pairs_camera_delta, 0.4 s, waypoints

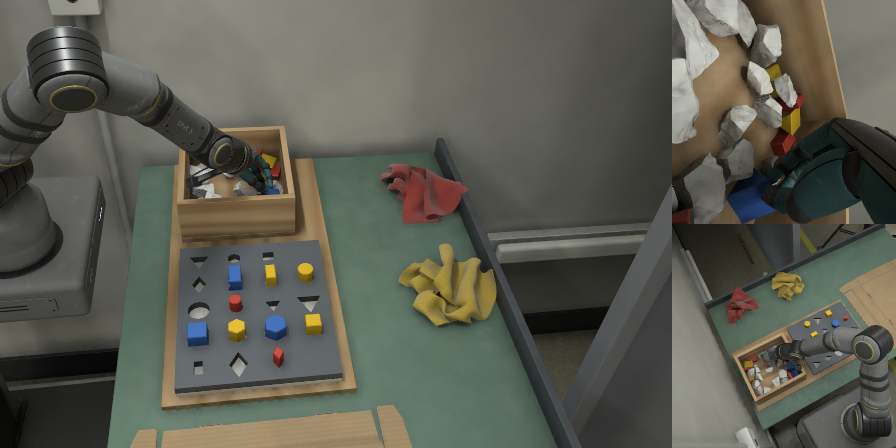R -142 -74 1312, 42 68 61, 6 -68 73, 1, tips 13 33 103, 18 47 105, 3 45 105. Base. Camera 897, 5 -74 -67

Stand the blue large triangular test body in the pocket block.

position x=-1 y=+7 z=+6 rotation rx=-0.7 ry=-6.3 rz=+3.4 grip=+8 thumb thumb_x=+0 thumb_y=-5 thumb_z=+1 index index_x=+0 index_y=+4 index_z=+0 middle middle_x=+0 middle_y=+5 middle_z=+0 | base forward=+0 left=+0 turn_left=+0.0
